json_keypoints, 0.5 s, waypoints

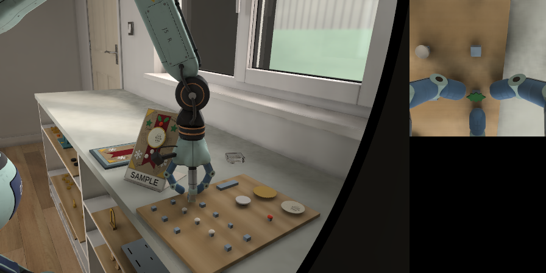R 401 -206 16, 0 0 -100, 45 89 0, 29, tips 0 -23 133, 20 11 133, -19 11 133. Base. Camera 60 -740 373, 55 78 -31, 83 -56 4
{"arm": {"points": [400.3, -205.4, 136.0, 389.5, -227.6, 16.0, 411.6, -183.9, 15.9], "thumb": [0.0, -22.5, 133.0], "index": [19.8, 11.3, 133.1], "middle": [-19.4, 10.8, 133.2]}, "base": [0.0, 0.0, 0.000]}

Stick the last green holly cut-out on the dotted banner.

{"arm": {"points": [400.3, -205.4, 136.5, 393.6, -219.9, 16.5, 407.8, -191.7, 16.5], "thumb": [0.0, -15.0, 132.0], "index": [11.2, 6.2, 132.7], "middle": [-10.9, 5.8, 132.7]}, "base": [0.0, 0.1, 0.000]}
